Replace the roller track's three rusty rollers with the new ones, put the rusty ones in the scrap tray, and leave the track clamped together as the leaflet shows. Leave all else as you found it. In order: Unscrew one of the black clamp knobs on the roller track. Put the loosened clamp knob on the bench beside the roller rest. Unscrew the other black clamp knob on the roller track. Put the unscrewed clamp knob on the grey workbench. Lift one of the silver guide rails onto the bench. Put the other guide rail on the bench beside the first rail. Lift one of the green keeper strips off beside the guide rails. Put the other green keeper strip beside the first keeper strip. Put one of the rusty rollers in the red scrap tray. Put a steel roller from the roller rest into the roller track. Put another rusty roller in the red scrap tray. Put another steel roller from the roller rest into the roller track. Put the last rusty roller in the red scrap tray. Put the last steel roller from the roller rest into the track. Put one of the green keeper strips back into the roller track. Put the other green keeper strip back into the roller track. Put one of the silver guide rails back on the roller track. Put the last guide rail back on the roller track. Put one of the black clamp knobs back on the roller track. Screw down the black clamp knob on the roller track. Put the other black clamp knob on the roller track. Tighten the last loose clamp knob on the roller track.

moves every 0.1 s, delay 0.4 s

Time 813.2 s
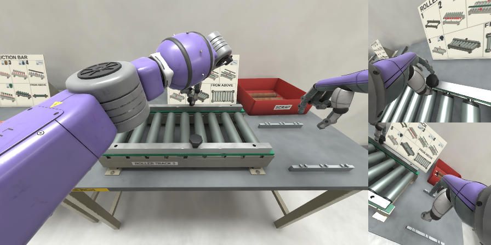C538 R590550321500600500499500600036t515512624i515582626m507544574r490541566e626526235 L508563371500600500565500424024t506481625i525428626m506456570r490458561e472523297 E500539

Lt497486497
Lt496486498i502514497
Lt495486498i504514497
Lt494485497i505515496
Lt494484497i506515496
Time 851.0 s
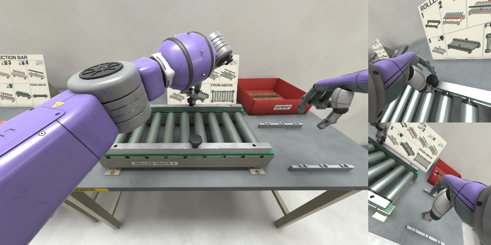C539 R587553318500600500500500600036t515512624i515582626m507544574r490541566e622528231 L506566369500600500565500424015t503476626i532435626m507456570r490459563e470526294 E500539

Lt517507500i483494500
L500500500t513501500i489500500
Lt507490499i496511499
Lt503481497i500519497
Lt502478495i502520495
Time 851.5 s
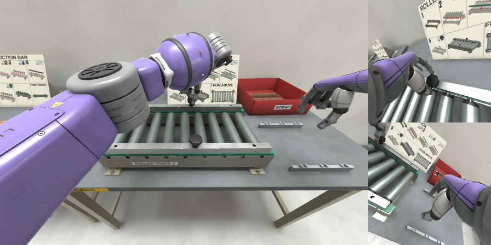C539 R587553318500600500500500600036t515512624i515582626m507544574r490541566e622528231 L505566369500600500565500424024t506481625i523428625m507456570r490459563e469526294 E500539

Lt497480495i503520494
Lt497480495i504520494
Lt496479495i504520494
Lt496478496i504521494
Lt496477496i505521494
Lt496476496i504522494
Lt496475496i503522494
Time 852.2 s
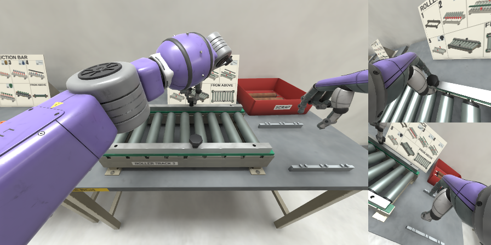C538 R590550321500600500499500600036t515512624i515582626m507544574r490541566e626526235 L508563371500600500566500424020t513479625i517431625m507456570r490459563e472523297 E500539

Lt496474496i499523493
hold
Lt487496498i504503499
Lt486499498i504500500
Lt489500498i502498500
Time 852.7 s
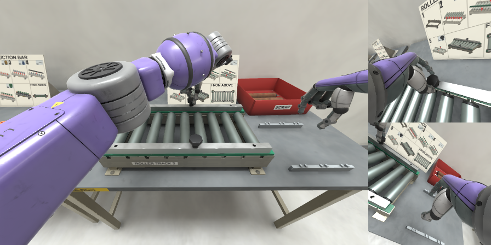C539 R587553318500600500500500600036t515512624i515582626m507544574r490541566e622528231 L505565369500600501565500424018t509477626i528433626m507456570r490459563e469526294 E500539

Lt502506499i495494500
Lt512508500i488492500
L500499500t517508500i483493500
Lt514504500i486497500
Lt509494499i493506499
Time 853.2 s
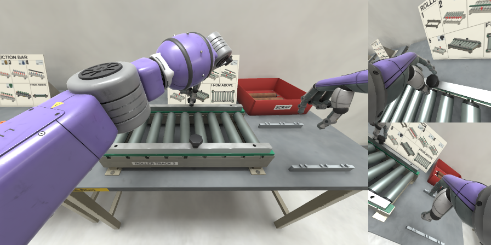C538 R590550321500600500499500600036t515512624i515582626m507544574r490541566e626526235 L508563371500600500566500425015t495475625i534434626m507456570r490459563e473523297 E500539

Lt504484497i499516497
Lt503478496i502521495
Lt498480496i503520495
Li503520494
Lt497479495i504520494
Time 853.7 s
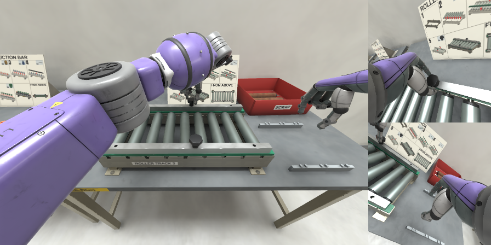C538 R590550321500600500499500600036t515512624i515582626m507544574r490541566e626526235 L508563371500600500565500424023t514480625i516430625m507456570r490459563e472523297 E500539

Lt497478495
Lt496477496i504521494
Lt495476496i504522494
Lt495475496
Lt496475496i501523493
Lt498475496i498523493
Lt488495498i505504499
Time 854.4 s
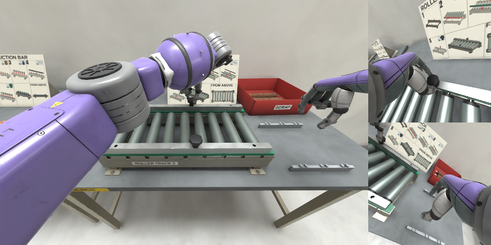C538 R590550321500600500499500600036t515512624i515582626m507544574r490541566e626526235 L507563371500600500566500425020t512478625i519431626m507456570r490459563e472523297 E500539

Lt487498498i505501499
Lt489500498i503499500
Lt499504500i498496500
Lt509508500i491493500
Lt516508500i484492500
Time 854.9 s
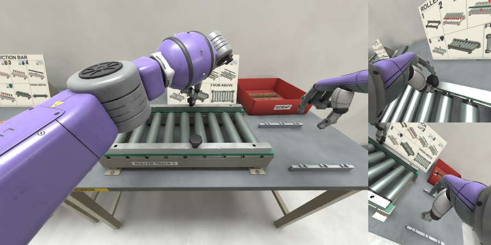C539 R587553318500600500500500600036t515512624i515582626m507544574r490541566e622528231 L506565369500600501565500424015t506476626i532436626m507456570r490459563e470526294 E500539

Lt517506500i484494500
Lt511499499i490502499
Lt506488498i497513498
Lt503480496i501521496
Lt498479496i503521495
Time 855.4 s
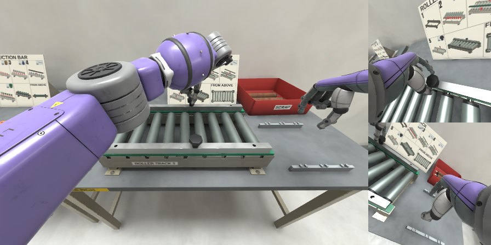C539 R587553318500600500500500600036t515512624i515582626m507544574r490541566e622528231 L505566369500600500565500424023t504480625i526429626m507456570r490459563e469526294 E500539

Lt497480496
Lt497479495
Lt497479495i504520493
Lt496478495i504521493
Lt496476496i505521494
Lt496475496i503521494
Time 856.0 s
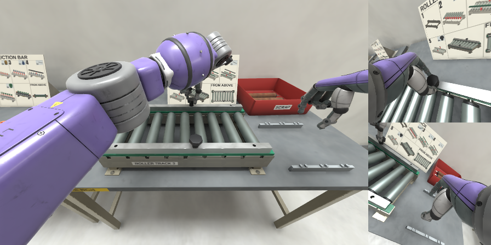C538 R590550321500600500499500600036t515512624i515582626m507544574r490541566e626526235 L508563371500600501565500424020t513479625i516431626m507456570r490459563e472523297 E500539

L502500501i502522494
Lt498474496i499523493
Lt489495499i505505500
Lt488497499i504502500
Lt488499498i503499499
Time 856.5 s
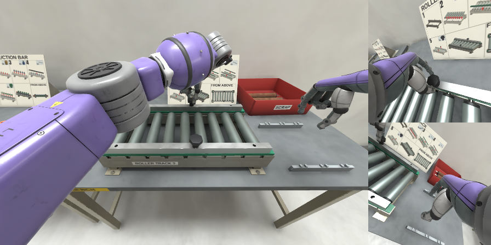C538 R590550321500600500499500600036t515512624i515582626m507544574r490541566e626526235 L508563371500600500566500425018t509477626i526433626m507456570r490459563e472523297 E500539

Lt497503499i500497499
L500499500t506507500i494494500
L500499500t514509500i487492500
Lt517507500i483493500
Lt513502500i487498500
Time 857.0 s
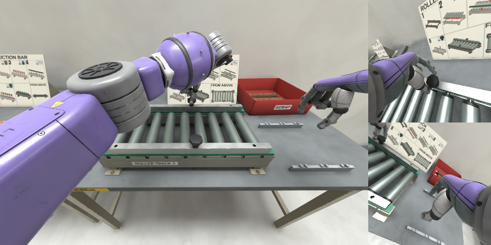C538 R590550321500600500499500600036t515512624i515582626m507544574r490541566e626526235 L508563371500600500566500425013t495474625i534435625m507456570r490459563e473523297 E500539

Lt508492499i494508499
Lt504482497i500518497
Lt502478495i502521495
Lt498480495i503520494
Lt497480495
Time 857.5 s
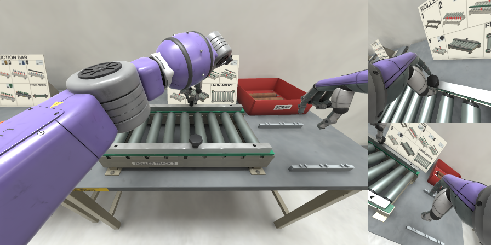C538 R590550321500600500499500600036t515512624i515582626m507544574r490541566e626526235 L508563371500600500565500424026t513482625i516427626m507456570r490459563e472523297 E500539

Lt497479495i504520494
Lt496478496i504520494
Lt496477496i505521494
Lt495476496i504522494
Lt497475496
Li499522494
Lt498474496i497522493
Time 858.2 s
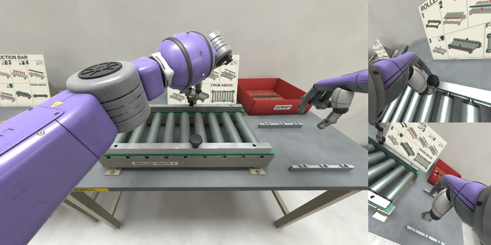C538 R590550321500600500499500600036t515512624i515582626m507544574r490541566e626526235 L507563371500600500566500425020t512478625i519432626m507456570r490459563e473523297 E500539

Lt488495498i506504499
Lt486498498i507501499
Lt489500498i504499499
Lt501505500i497495500
Lt511508500i489492500
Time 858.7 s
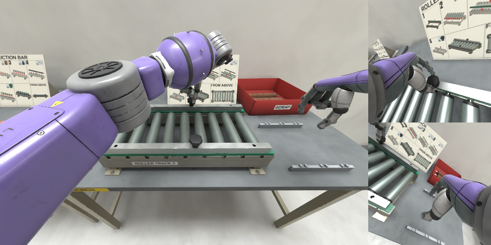C539 R587553318500600500500500600036t515512624i515582626m507544574r490541566e622529231 L505565369500600501565500424017t507477627i529434626m507456570r490459563e470526294 E500539

Lt517508500i484493500
Lt515505500i485496500
Lt510497499i491504499
Lt505486498i498514498
Lt503479496i502521496
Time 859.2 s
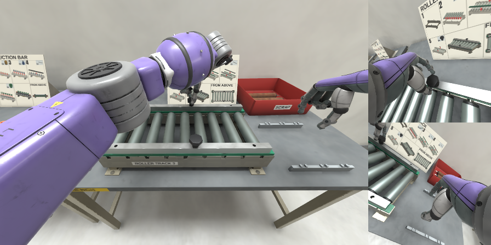C538 R590550321500600500499500600036t515512624i515582626m507544574r490541566e626526235 L508563371500600500565500424022t502479625i527429626m507456570r490459563e473523297 E500539

Lt498480495i503520495
Lt497480495
Lt496479495i503520494
Li504520494
Lt496477496i504521494
Lt495476496i504521494
Lt497475496i503522493
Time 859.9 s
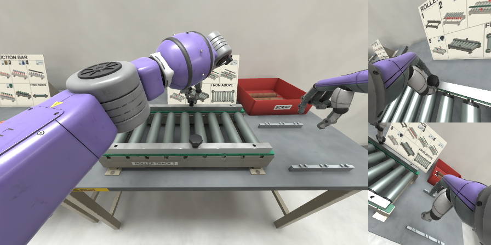C538 R590550321500600500499500600036t515512624i515582626m507544574r490541566e626526235 L508563371500600501565500424020t513479624i516431626m507456570r490459563e472523297 E500539

Lt497475496
Lt498474496i499523493
Lt501481498i497518495
Lt496488498i500511497
Lt489497498i504502499
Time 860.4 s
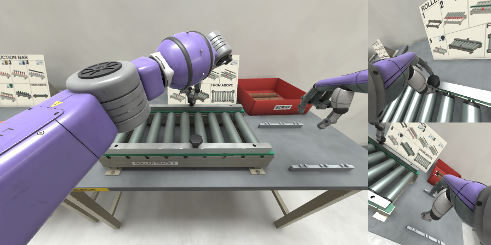C538 R590550321500600500499500600036t515512624i515582626m507544574r490541566e626526235 L508562371500600501566500425018t508477626i526433626m507456570r490459563e473523297 E500539

Lt488499498i505500500
Lt495503499i500496500
Lt507508499i491492500
Lt515508500i484492500
Lt516506500i484494500
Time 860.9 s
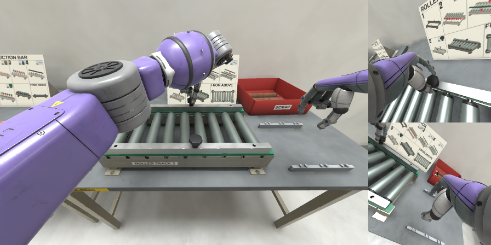C539 R587553318500600500500500600036t515512624i515582626m507544574r490541566e622528231 L505565369500600500565500424014t500475625i533436625m507456570r490459563e470526294 E500539

Lt499499500i501500500
Lt504500500i497498500m500501504r500501502
Lt504500499i496498499r500501503
Lt507499499i493499499r500501503
Lt504503500i497497500
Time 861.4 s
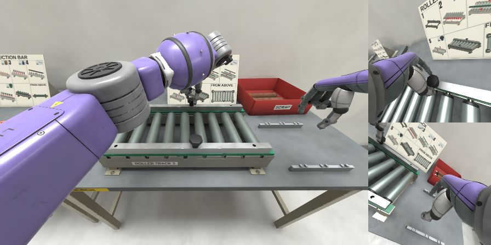C538 R590550321500600500499500600036t515512624i515582626m507544574r490541566e626526235 L508563371500600500565500424026t511483625i518427626m507456570r490459563e472523297 E500539

L500501500t501502500
hold
L500501500
hold
L500501500
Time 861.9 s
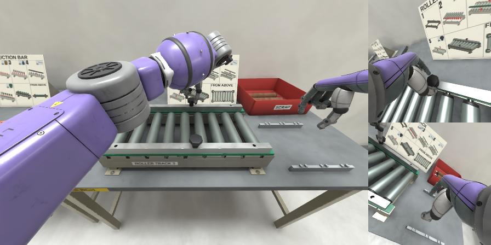C538 R590550321500600500499500600036t515512624i515582626m507544574r490541566e626526235 L508563371500600500565500424027t515482625i515424625m507457574r490460566e472523297 E500539

hold
hold
L501501500
hold
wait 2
L499501500
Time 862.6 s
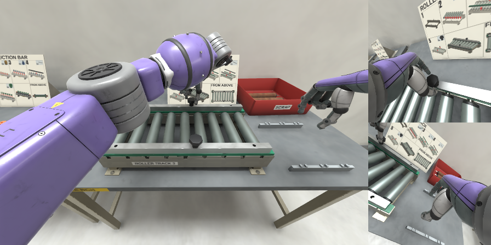C538 R590550321500600500499500600036t515512624i515582626m507544574r490541566e626526235 L508563371500600500565500424029t515484625i515423626m507457574r490460566e472524297 E500539

hold
L500501500
hold
hold
hold
hold
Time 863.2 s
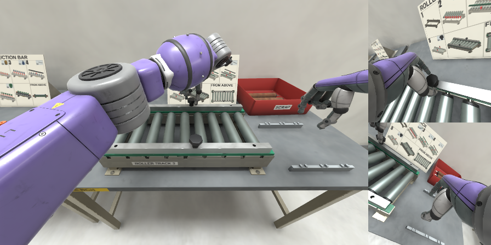C539 R587553318500600500500500600036t515512624i515582626m507544574r490541566e622528231 L505567369500600500565500424029t515484625i515423626m507457574r490460566e469526295 E500539

L500499500
L500498500
L500497500
hold
L500498500
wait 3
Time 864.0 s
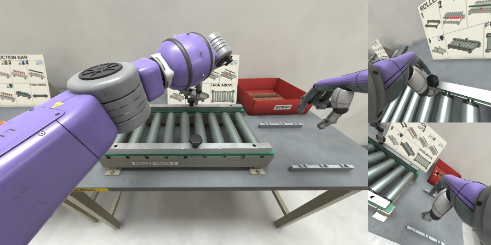C538 R590550321500600500499500600036t515512624i515582626m507544574r490541566e626526235 L508563371500600500565500424029t515484625i515423626m507457574r490460566e473523297 E500539

Lt500494500i500505500
hold
Lt500494500i500506500
Lt500500499i500506500
Lt500501500i500506500
Lt500497499i500504499
Lt501489499i501509498m499500498r500500498
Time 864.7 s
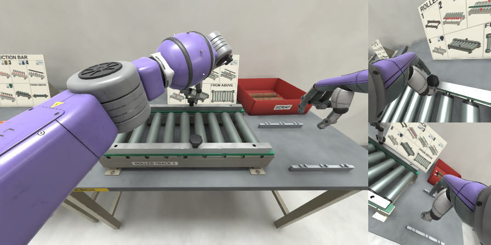C538 R590550321500600500499500600036t515512624i515582626m507544574r490541566e626526235 L508563371500600500565500424024t515480625i515426626m507457574r490460566e473523297 E500539

Lt502482497i502515496m500500497r500500497
Lt501481496i502517495m500500497
Lt501481496i502518495m500500497r500500497
Lm500500497r500500497
Lm500500497
Lm500500497r500500497
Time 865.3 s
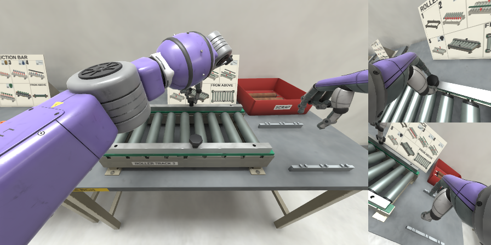C539 R587553318500600500500500600036t515512624i515582626m507544574r490541566e622528231 L505565369500600500565500424020t515479624i515431626m506457572r490460564e469526294 E500539

hold
Lm500500497r500499497
hold
hold
Lm500499498r500499499
hold
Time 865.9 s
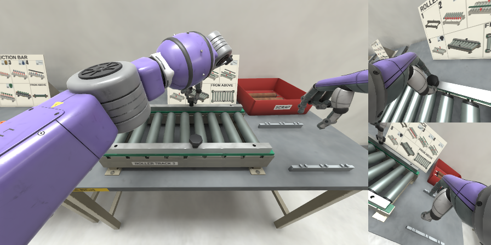C539 R587553318500600500500500600036t515512624i515582626m507544574r490541566e622528231 L505565369500600500565500424020t515479625i515431625m507457567r490460559e469526294 E500539

hold
Lm500499499r500499499
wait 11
L500500500500503500500
L500500500500509500500
L500500500500514500500
L500500500500516500500
L500500500500516500500
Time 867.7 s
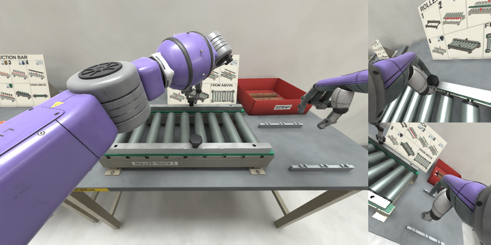C539 R587553318500600500500500600036t515512624i515582626m507544574r490541566e622528231 L505565369500600500565500424021t515479625i515431625m507455563r490457556e469526294 E500539

L500500500500516500500t496481495
L501500500500494500500
Lt492482495
hold
hold
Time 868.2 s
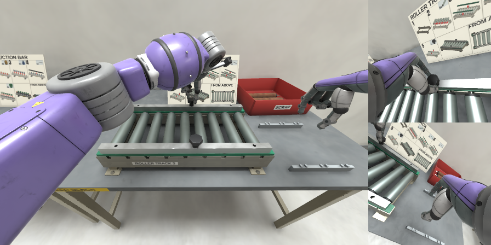C538 R590550321500600500499500600036t515512624i515582626m507544574r490541566e626526235 L508563371500600500546500411020t520478625i514431625m507455563r490457556e463524299 E500539

hold
L500500500t499491498i502510498
Lt501500500i500500501
Lt500501500i500499500
Lt500501500i500498500
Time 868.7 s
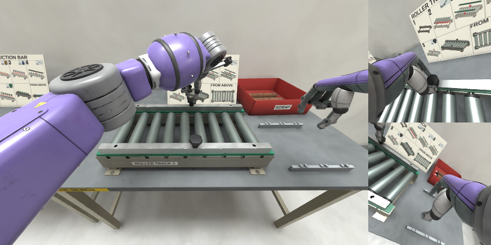C539 R587553318500600500500500600036t515512624i515582626m507544574r490541566e622528231 L505565368500600500550500413020t516478624i514430625m507455563r490457556e461527296 E500539

Lt499502500i500498499
Lt499503500i500498500
Lt499504500i500497500
Lt499502500i500497500m500501503r500501503
Lt499500500i501498500m500500506r500502506
Lm500500506r500503507
Lm500500506r500501506
Lm500501505r500500504
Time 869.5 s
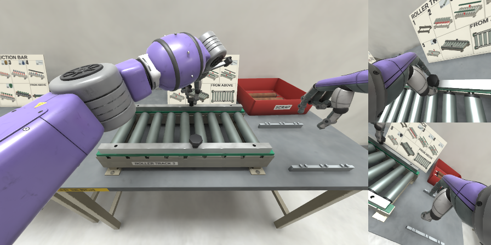C538 R590550321500600500499500600036t515512624i515582626m507544574r490541566e626526235 L508563371500600500550500414028t516483625i514426626m507455563r490457556e465524298 E500539

Lm500501504r500500503
Lm500501503
hold
hold
hold
